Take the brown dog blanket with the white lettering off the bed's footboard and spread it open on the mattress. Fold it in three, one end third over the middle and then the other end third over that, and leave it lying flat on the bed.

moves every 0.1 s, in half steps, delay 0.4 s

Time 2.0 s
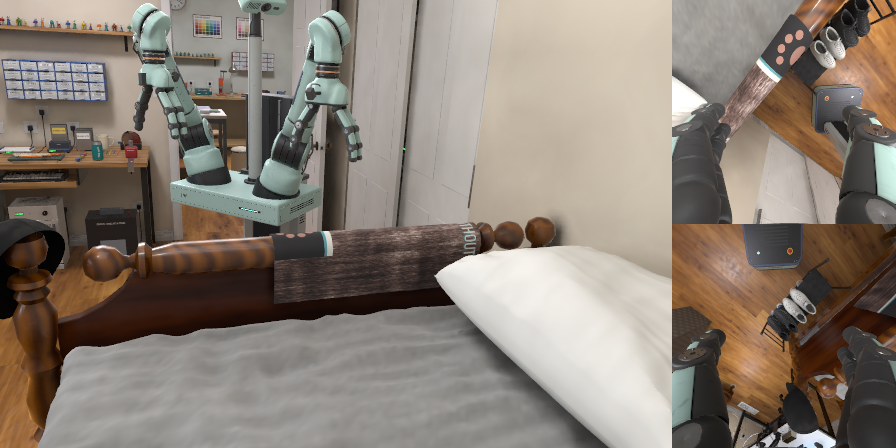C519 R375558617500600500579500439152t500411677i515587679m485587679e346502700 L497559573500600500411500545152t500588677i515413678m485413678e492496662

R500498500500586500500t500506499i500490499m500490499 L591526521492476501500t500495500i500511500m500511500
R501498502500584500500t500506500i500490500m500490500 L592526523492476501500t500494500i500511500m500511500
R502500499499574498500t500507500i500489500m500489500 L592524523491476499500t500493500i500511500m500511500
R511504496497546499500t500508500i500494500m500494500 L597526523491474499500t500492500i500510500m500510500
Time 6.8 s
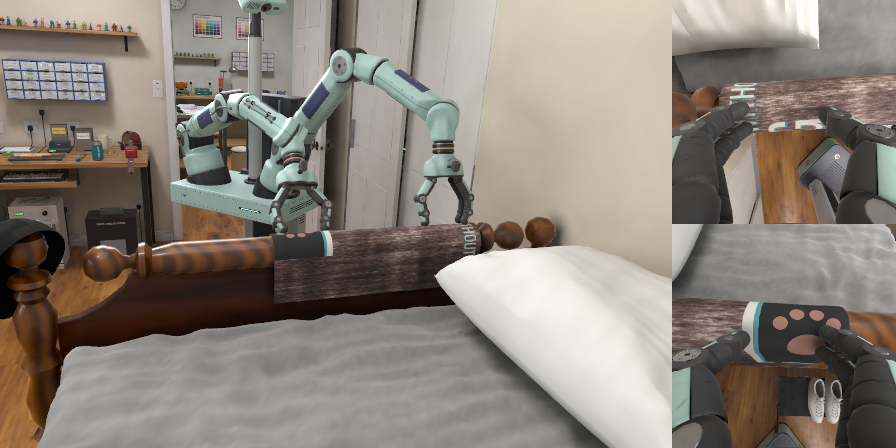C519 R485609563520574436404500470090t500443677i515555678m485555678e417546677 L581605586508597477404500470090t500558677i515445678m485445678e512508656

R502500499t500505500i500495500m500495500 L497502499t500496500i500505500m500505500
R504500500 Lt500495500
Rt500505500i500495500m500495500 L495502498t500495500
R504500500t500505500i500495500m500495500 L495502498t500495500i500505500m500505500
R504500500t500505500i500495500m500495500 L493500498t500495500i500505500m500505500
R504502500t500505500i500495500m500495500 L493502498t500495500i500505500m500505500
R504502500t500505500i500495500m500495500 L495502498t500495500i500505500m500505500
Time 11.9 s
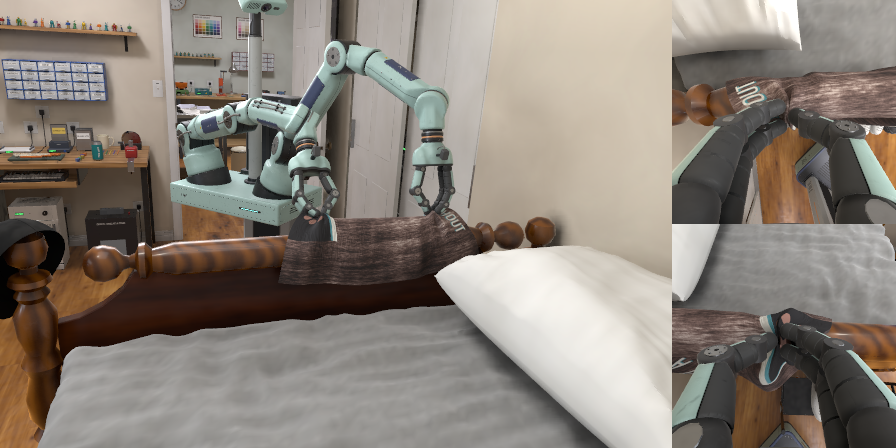C519 R493598564519574436404500471002t500480676i515504678m485505678e424556678 L573597586508597477404500470001t500517677i515493679m485493678e507503661

hold
L500498500
hold
L498498501
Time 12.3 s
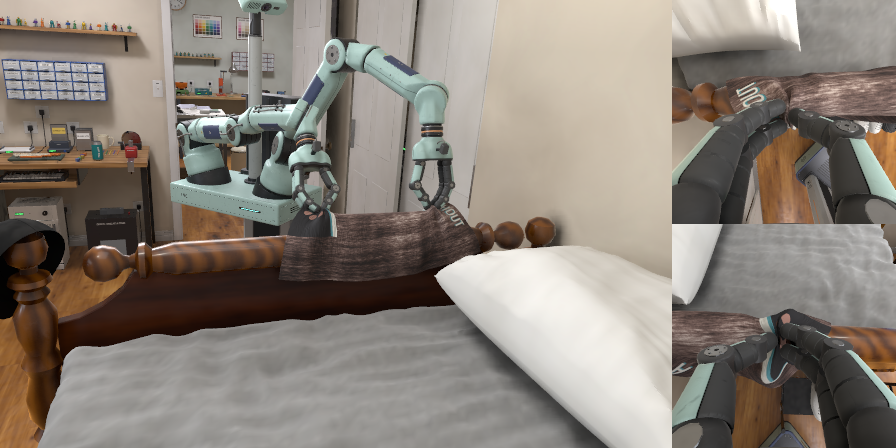C519 R493596564519574436404500471002t500480676i515504678m485505678e426565677 L572593587508597477404500470001t500517677i515493679m485494678e506502663

hold
hold
L498498501
hold
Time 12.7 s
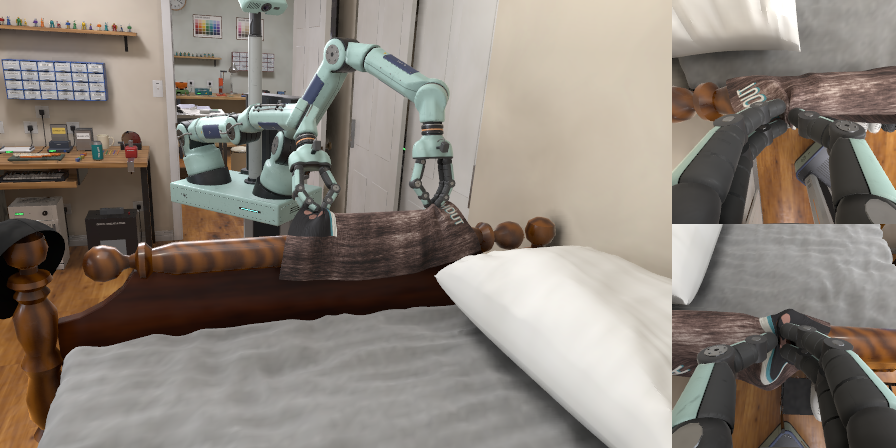C519 R493595564519574436404500471002t500480676i515504678m485505678e426564677 L572593587507597477405500470001t500517677i515493679m485494678e506501663

hold
hold
hold
hold
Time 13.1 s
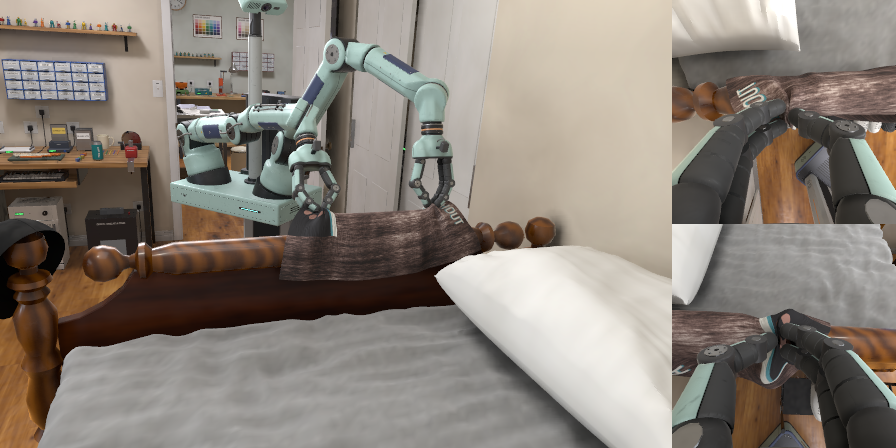C519 R493595564519574436404500471002t500480676i515504678m485505678e426564677 L572593587507597477404500470001t500517677i515493679m485494678e506501663

hold
hold
hold
hold
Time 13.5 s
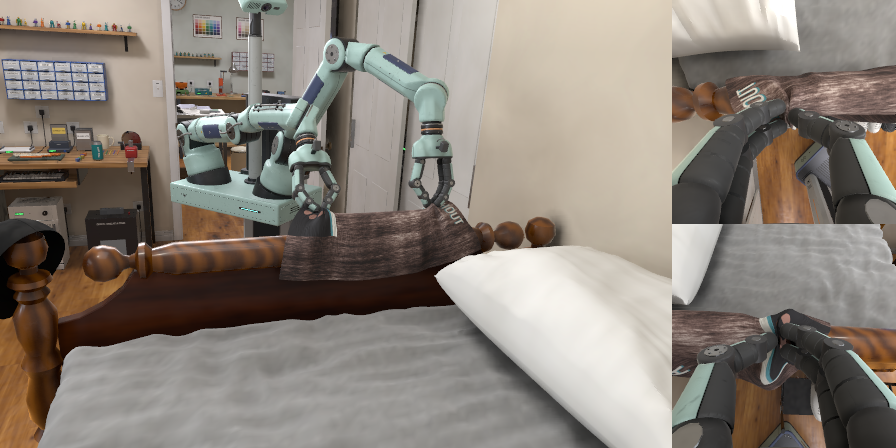C519 R493595564519574436404500471002t500480676i515504678m485505678e426564677 L572593587507597477404500470001t500517677i515493679m485494678e506501663

hold
hold
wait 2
R492496495e486470503 L490496497
R482494492499500498500e477434500 L479494491
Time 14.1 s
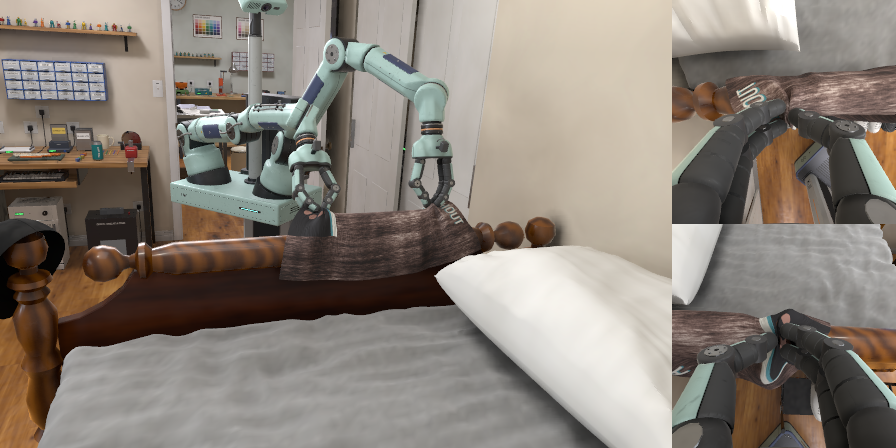C519 R493595564519574436404500471002t500480676i515504678m485505678e426564677 L572593587507597477404500470001t500517677i515493679m485494678e506501663

R465488486e463426499 L458490480
R450486481499498498500 L437486470500498500500
R438482472 L424482463
R430480469497498499500 L415482457501496502500
R427480466 L415482456
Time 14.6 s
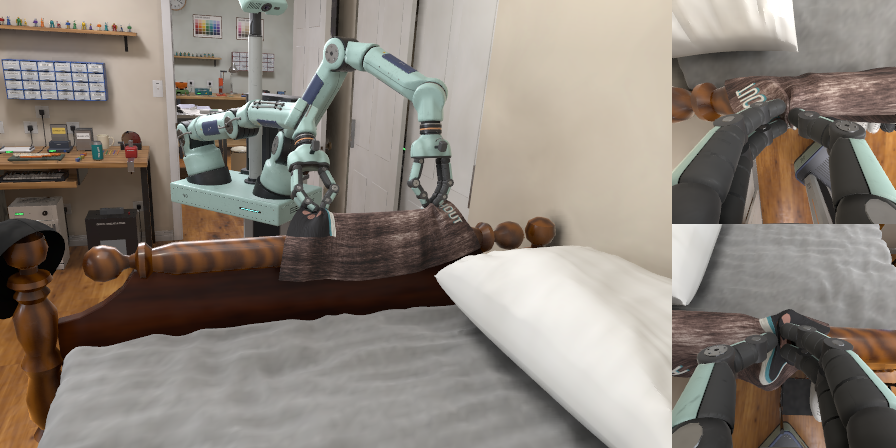C519 R491595563520574436404500471002t500480676i515504678m485505678e424557677 L570592586507597477405500470001t500517677i515493679m485494678e505501664

R424480465497498499500 L418482452500498500500
R426482462496496500500 L426486440497498499500
R430484456492496497500 L438492427496498500500
R440492450487498494500 L460502417496498500500
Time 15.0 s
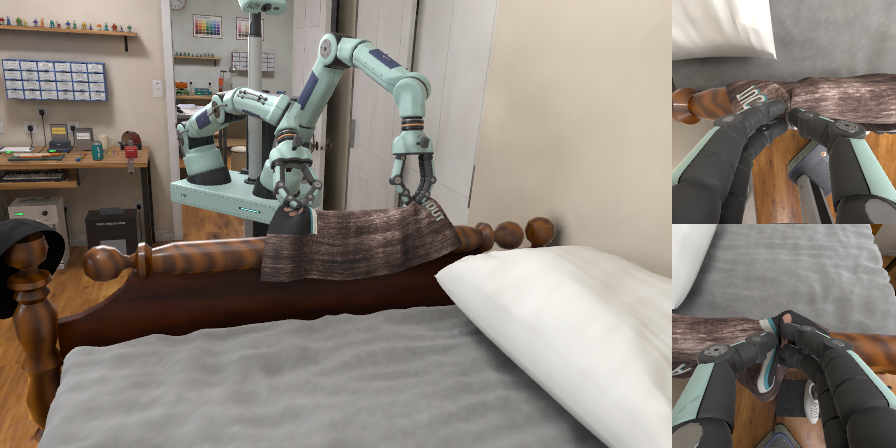C519 R479592557521573435405500470002t500480676i515504678m485505677e414545675 L555589578508597477405500468001t500517677i515493679m485493678e502498665

R453498443480498493500 L480510409493500498500
R469504441475498490500 L496514405490502497500e502538437
R482510443472498489500 L505516406490502497500m500521489
R491516443470498490500 L509518407489502498500
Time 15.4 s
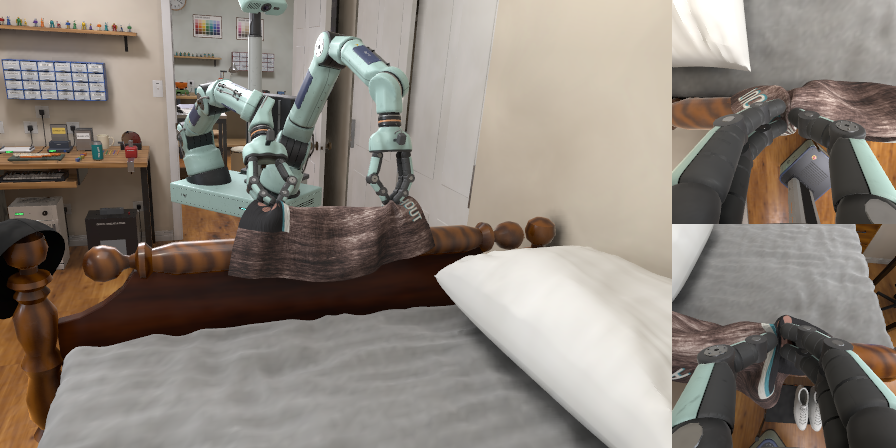C519 R464588549523570433405500468002t500480676i515504678m485505677e402540672 L540586566508597476406500467001t500517677i515493679m485493678e498499661

R499518442469498491500 L510518404488502496500
R501520446468498489500 L509516405488502496500
R502516450470498488500 L505516406490502495500
R503512456475498490500 L501516414490500495500
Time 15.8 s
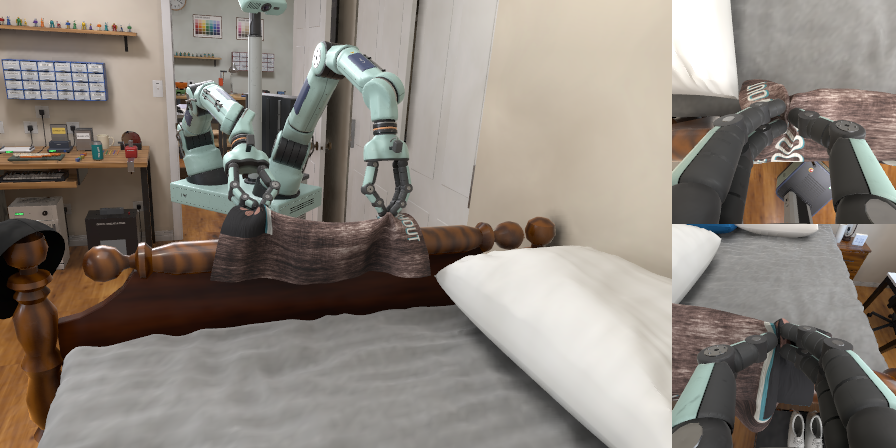C519 R456588537528557423406501466002t500480676i515504678m485505677e396541669 L538589546510595471406500467001t500517677i515493679m485494678e498507647

R503510463478498493500 L499514423490500497500
R501508474483498496500 L500508444493500498500
R502504484490500495500 L501506468495502498500
R499502492495500498500 L500508489
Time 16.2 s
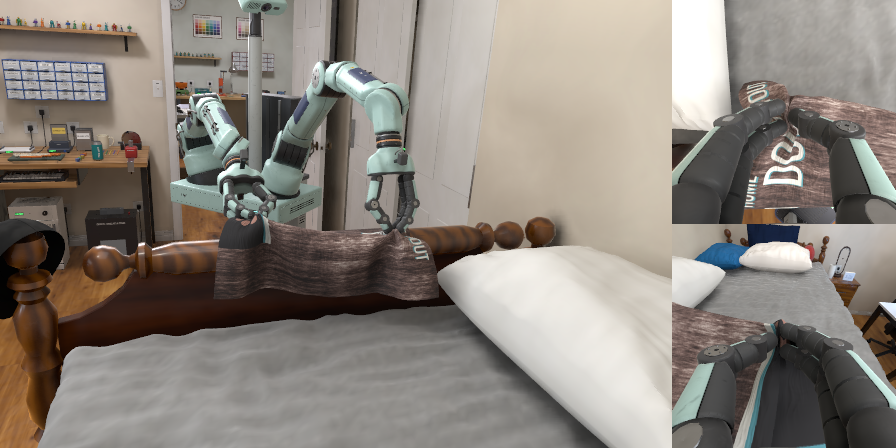C519 R456592525533537413406501465002t500480676i515504678m485505677e399550666 L539592525511593465405500468001t500517677i515493679m485494678e498521632

R499506498 L501516502498500501500
R497508499 L501532513501500502500
R500510500 L498546518503500501500
R500510500 L497552520504500500500
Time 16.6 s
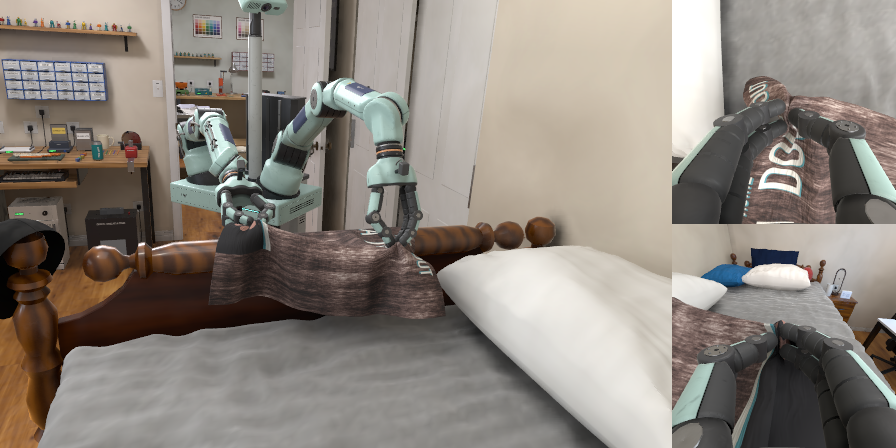C519 R457593519535525410407501464002t500480676i515504678m485505677e401561664 L539595513513591461405500469001t500517677i515493679m485494678e498532623

R500510500 L494552524504500500500
R500514500501500502500 L494550528505500502500
R498516501 L493546533507500502500
R498516501503500501500 L492542535510500503500
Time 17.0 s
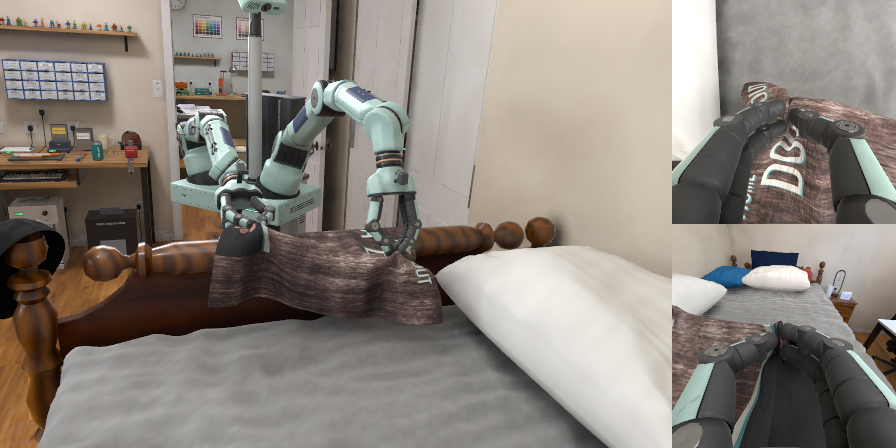C519 R457595518535525410407501464002t500480676i515504678m485505677e402562663 L539602515512592462405499469001t500517677i515493679m485494678e498531624

R500516500 L486540537510500503500
R500514500 L483538541510500503500
R501512502 L480536542510500503500
R501508502 L482534541510500503500
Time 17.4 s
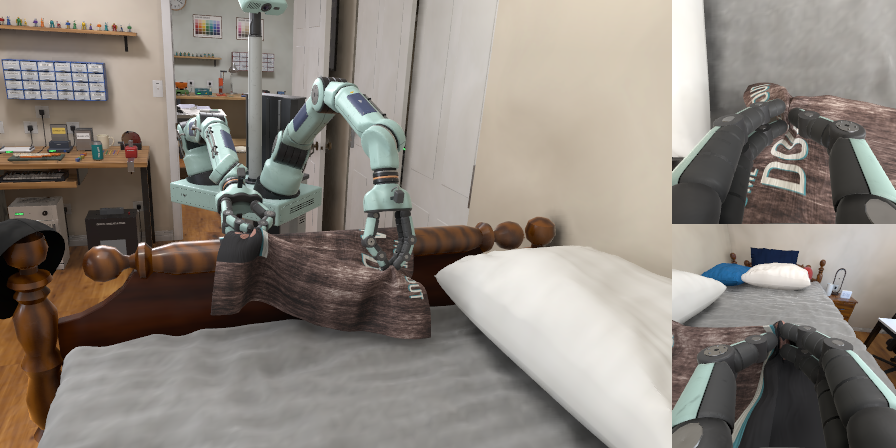C519 R457598518535525410407500464002t500480676i515504678m485505677e402564663 L538613520511593465405500469001t500517677i515493679m485494678e498529625

R500508500503500501500 L483534539510500503500
R499508498 L485526529508500503500
R497506499 L490516519505500502500
L494506511
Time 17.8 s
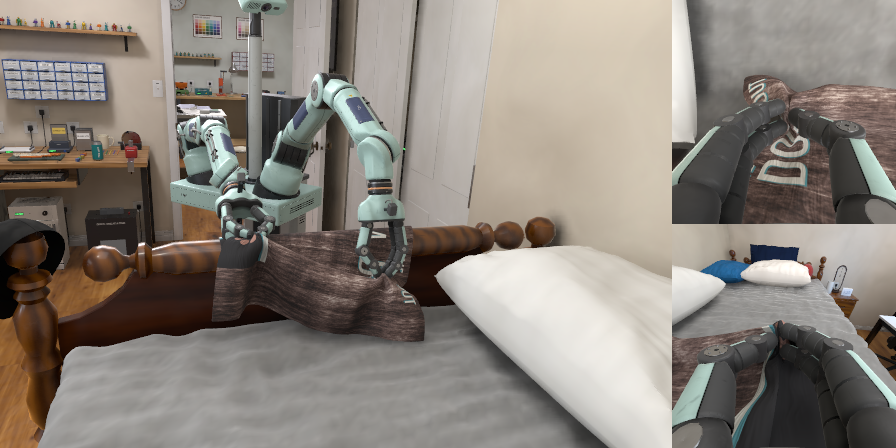C519 R457601518535526410407500464002t500480676i515504678m485505677e402566663 L535621529509595472405500469001t500517677i515493679m485494678e498526627

hold
hold
hold
hold
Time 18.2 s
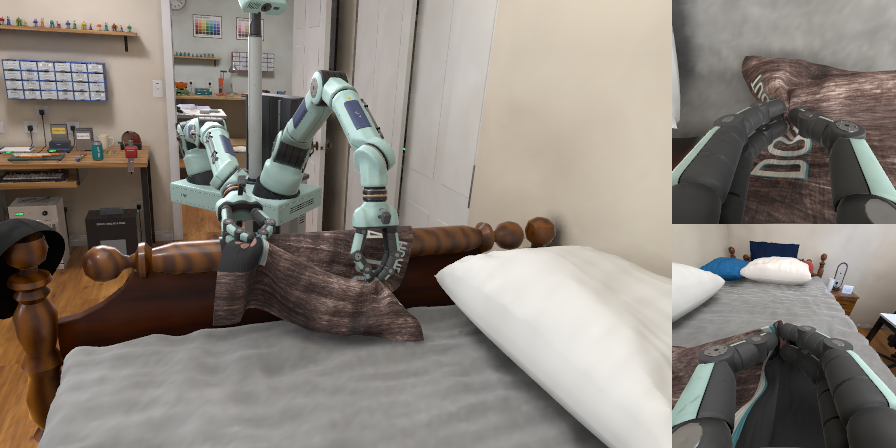C519 R457603518535528410407500464002t500480676i515504678m485505677e402567662 L532627535507597477405500469001t500517677i515493679m485494678e497525628

hold
L502500499
hold
hold
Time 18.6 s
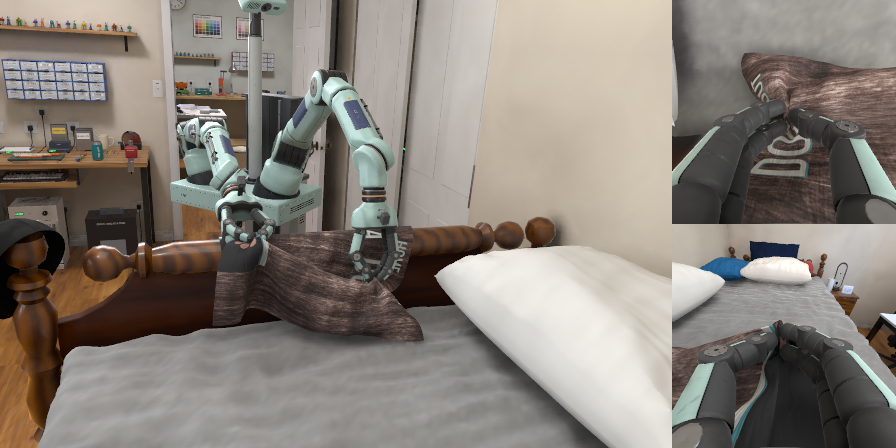C519 R457603518535528410407500464002t500480676i515504678m485505677e402567662 L531627536507597477405500469001t500517677i515493679m485494678e497525628

hold
hold
hold
Rt500524489i500484491m500485492 Lt500474487i500520490m500517491
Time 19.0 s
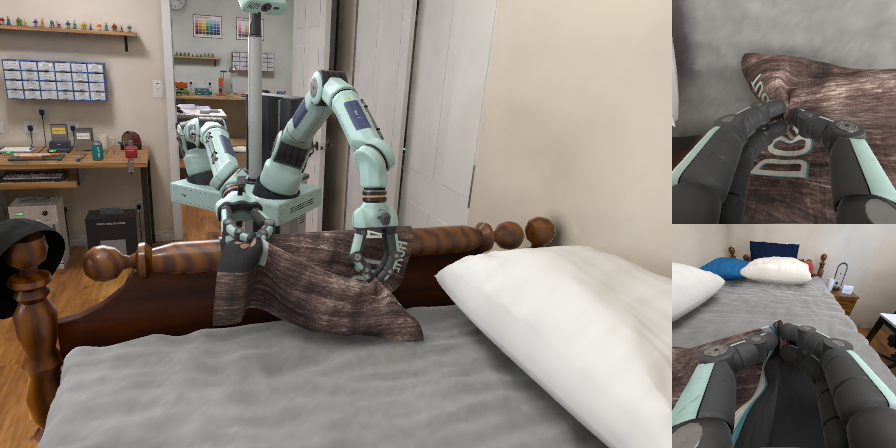C519 R457603518535528410407500464002t500480676i515504678m485505677e402567662 L532627536507597477405500469001t500517677i515493679m485494678e497525628

Rt500509495i500501497m500502498 Lt500491494i500502496m500500497
Rt500492500i500521500m500521501 Lt500510499i500482499m500480500
Rt500485501i500522500m500523501 Lt500517500i500479499m500478500
Rt500482502i500527501m500526501 Lt500521501i500473500m500474500
Rt500490501i500516501m500515501 Lt500512500i500485500m500485500
Ri500508500m500507500 Lt500504500i500493500m500493500
Rm500501500 Lm500499500
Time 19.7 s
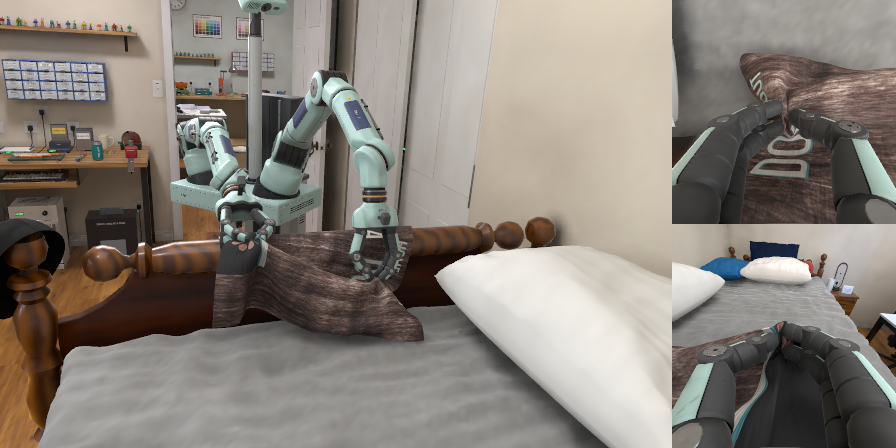C519 R457603518535528410407500464012t500479675i515513677m485515677e402567662 L532627536507597477405500469012t500519675i515486677m485485677e497525628

R499496503t500499500i500501500m500501500 L499496498i500499500
R498486505503500501500 L500488496
R497464510505500502500t500496500i500504500m500504500 L502472489t500503500i500497500m500497500
R493440515510500503500 L506456483
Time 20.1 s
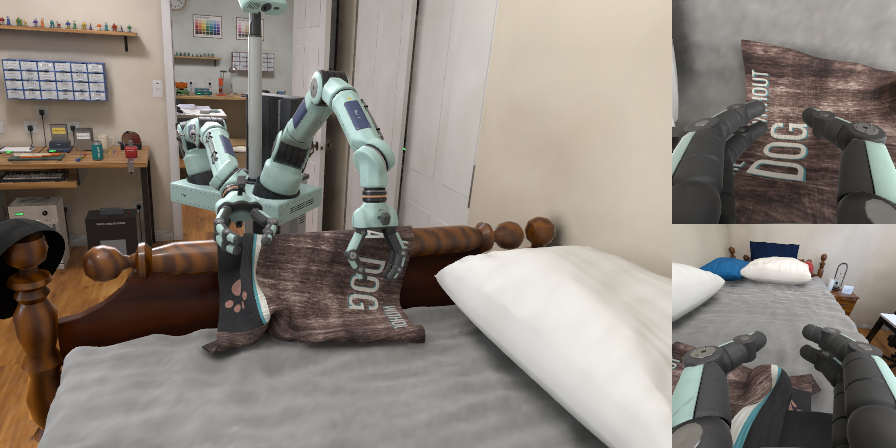C519 R457603518535528410407500464046t500465677i515533678m485534678e402567662 L532627536507597477405500469047t500535676i515467678m485466678e497525628

R485422523512498504500 L503444475t500504500i500497500m500497500
R473410532512496504500t500495500i500505500m500505500 L497438469500502500500t500505500i500495500m500495500
R458408535508492503500t500497500i500503500m500503500 L480440465500504500500t500503500i500497500m500497500
R443414537505490502500t500495500i500506500m500506500 L467450463500506500500t500505500i500494500m500494500
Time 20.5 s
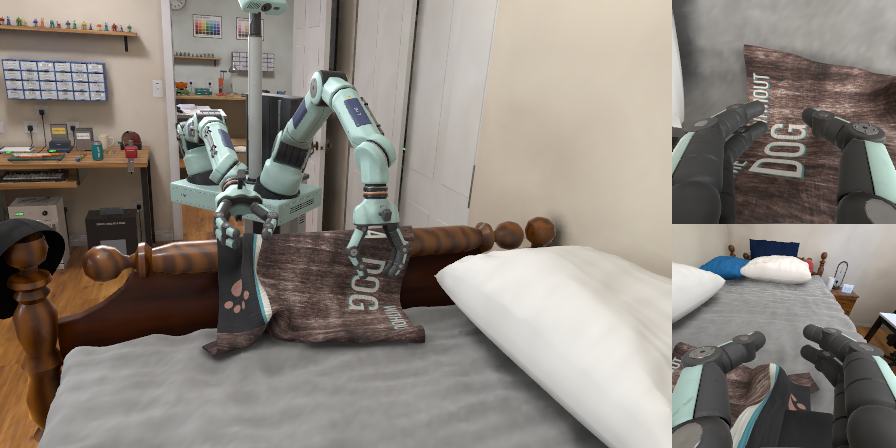C519 R456598520535530411407500464050t500463677i515535678m485535678e401563663 L532623534507597477405500469049t500536677i515465678m485465678e497525628

R433422538504488500500t500498500i500502500m500502500 L447466462500508500500t500504500
R430424540503486501500t500495500i500505500m500505500 L427488466500510500500
R429424538501486502500t500498500i500502500m500502500e380454518 L416506470500510500500e473506487
R429424538502486499500t500495500i500506500m500505500 L413514473500512500500
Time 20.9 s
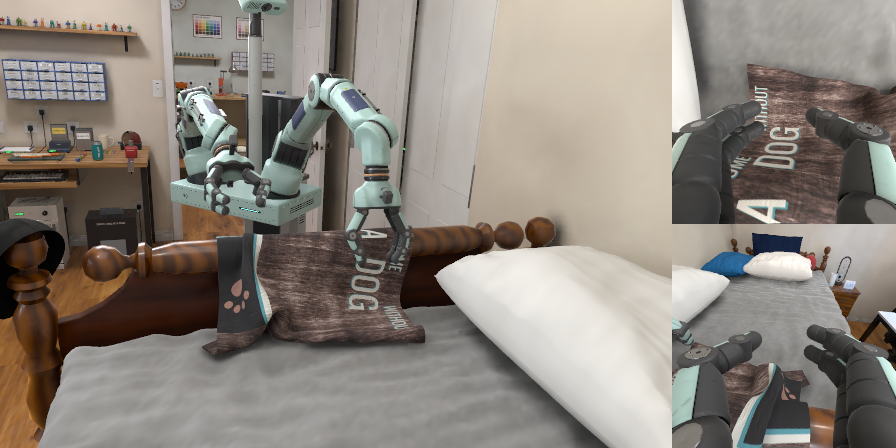C519 R450580526537536414408500461058t500459677i515539678m485539678e390545665 L530611527507597477404500471057t500541677i515461678m485461678e495527626

R429424538502486499500t500498500i500502500m500502500 L415518474500512500500
R429426538502486499500t500495500i500505500m500505500 L413518473498512501500
R426426537502486499500t500498500i500502500m500502500 L413516475498510501500
R426426537502486499500t500495500i500505500m500506500 L413516475500510500500
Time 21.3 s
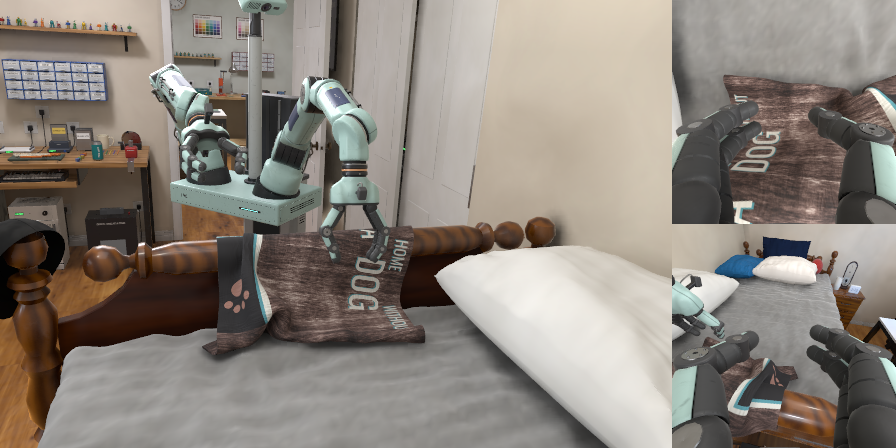C519 R435564534543538418412500453066t500455677i515543678m485543678e368530669 L514609520505597477403500477064t500544677i515457678m485457678e490529622

R428426536500486500500t500498500i500502500m500502500 L413518473500512500500
R428428536502486499500t500495500i500505500m500505500 L413520473500512500500
R427426534502486499500t500498500i500502500m500502500 L418518476498512501500
R427426534502488499500t500495500i500505500m500505500 L421516477498512501500
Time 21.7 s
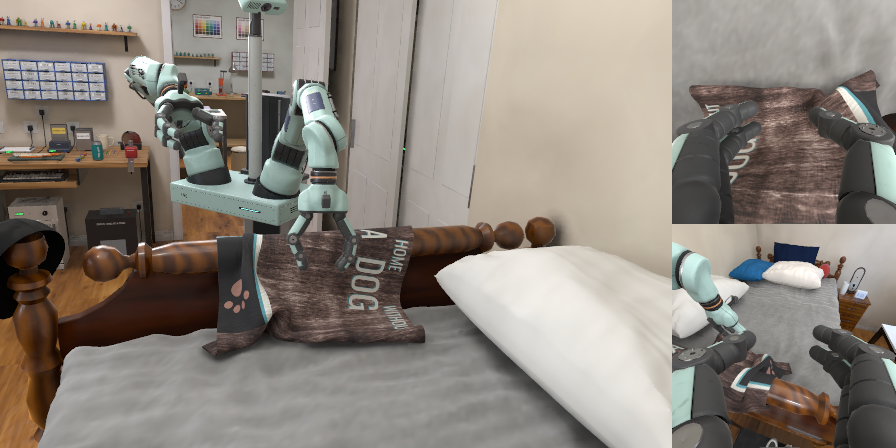C519 R421547542551538423417500445074t500451677i515547678m485547678e347525674 L496613515503597476401500486064t500544677i515457678m485457678e483532619

R431430533502488499500t500498500i500502500m500502500 L428514478500510500500
R440440529502488499500t500495500i500505500m500505500 L435512482500508500500
R453454522500492500500t500498500i500502500m500502500 L451510484498506501500
R470470516500494500500t500495500i500505500m500505500 L466506489498504501500
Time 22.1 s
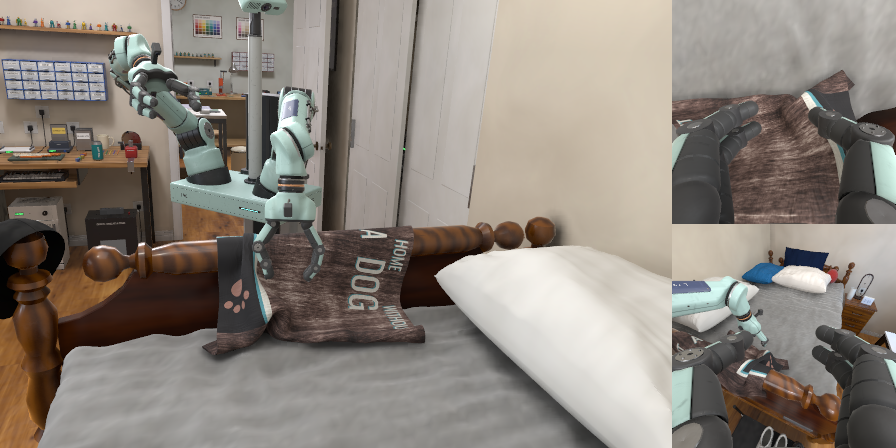C519 R406531550558539428422500437081t500447677i515551678m485551678e334524680 L478617509501597476400500494065t500544677i515457678m485457678e474537614

R486484508t500493500i500507500m500507500 L483504496
R494496500t500490500i500510500m500510500
Rt500489500i500512500m500512500
Rt500488500i500512500m500512500 L500500500
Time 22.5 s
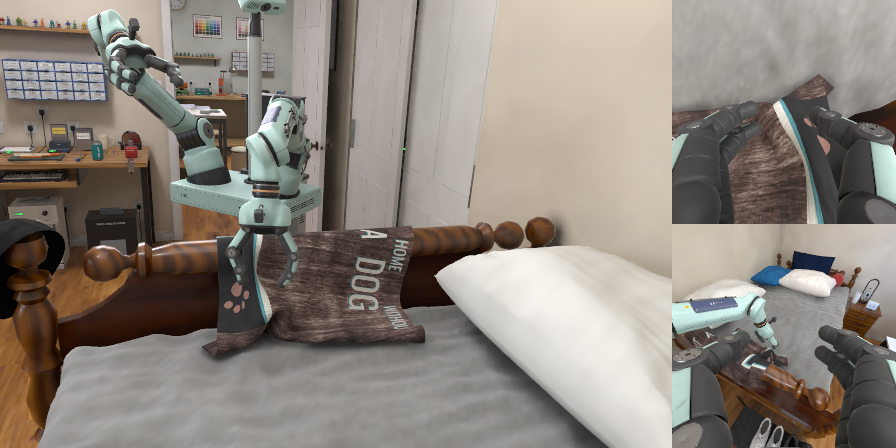C519 R395520556563539432427500432089t500443677i515555678m485555678e329523683 L465619505500597476400500500065t500544677i515457678m485457678e468543611

Rt500487500i500512500m500512500 L498498501
Rt500490500i500512500m500512500
Rt500489500i500512500m500512500
Rt500489500i500511500m500511500
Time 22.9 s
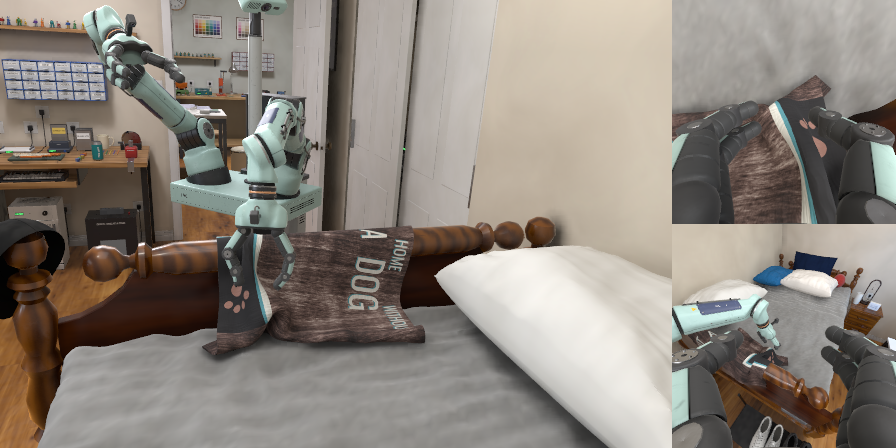C519 R394518557563539433427500431111t500432677i515566678m485566678e328523684 L464620505500597476400500500065t500544677i515457678m485457678e466544610

Rt500488500i500510501m500511500
Rt500493500i500507500
Rt500496500i500504500
hold
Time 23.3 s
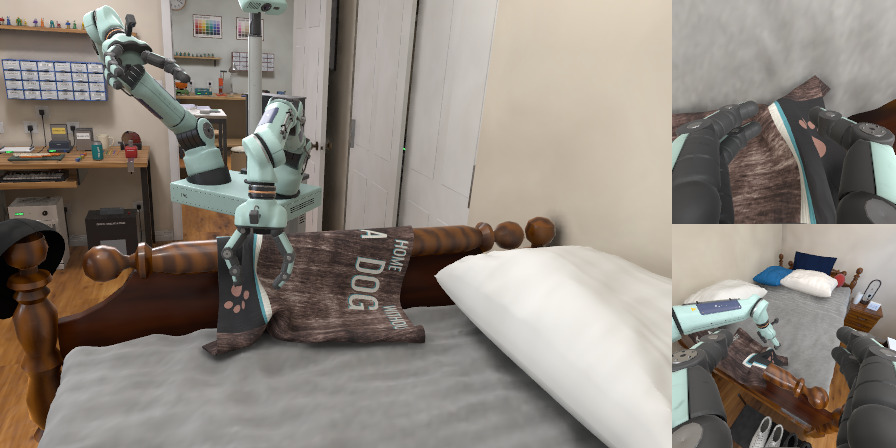C519 R393518557563539433427500431141t500418677i515581678m485582678e328523684 L464620505500597476400500500065t500544677i515457678m485457678e466544610

L499500498500504500500
L497500497499506498500
L493500494498512494500
L488498490497520493500
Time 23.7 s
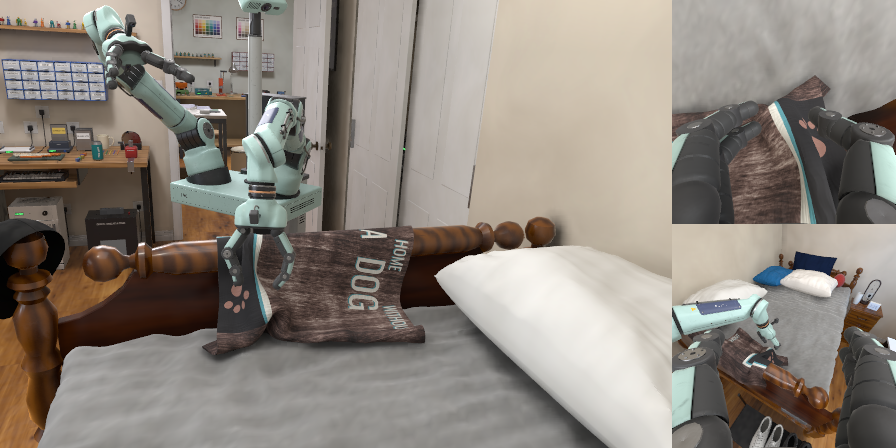C519 R393518557563539433427500431152t500408677i515590678m485591678e328523684 L464620505500597476400500500065t500544677i515457678m485457678e466544610

L484498487496528491500
L481498484494534490500
L478498483493536488500
L476496483493536488500
